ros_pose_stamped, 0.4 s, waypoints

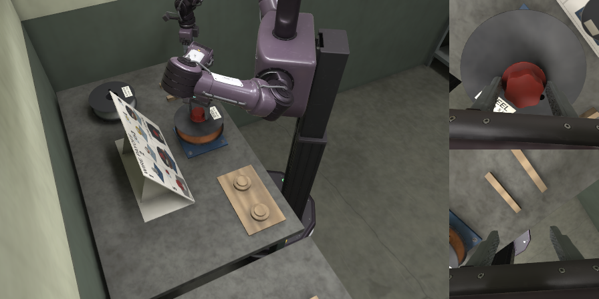R 432 -249 222, 0 0 -100, -4 -100 0, 75. L 347 46 143, 0 0 -100, 95 -31 0, 66. Base. Camera 127 1063 1173, 7 -63 -77, -99 -12 1
right_pose: {position: {x: 0.4318, y: -0.2491, z: 0.2221}, orientation: {x: -1.000, y: 0.018, z: 0.001, w: 0.002}}
right_gripper: {position: 0.0755}
left_pose: {position: {x: 0.3473, y: 0.0463, z: 0.1430}, orientation: {x: 0.808, y: 0.589, z: -0.001, w: 0.000}}
left_gripper: {position: 0.0659}
base: {forward: 0.0000, left: 0.0000, turn_left: 0.000}

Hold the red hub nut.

right_pose: {position: {x: 0.4316, y: -0.2492, z: 0.2218}, orientation: {x: -1.000, y: 0.018, z: 0.001, w: 0.001}}
left_pose: {position: {x: 0.3476, y: 0.0463, z: 0.1428}, orientation: {x: 0.505, y: 0.863, z: 0.000, w: 0.000}}
base: {forward: 0.0001, left: 0.0000, turn_left: 0.000}
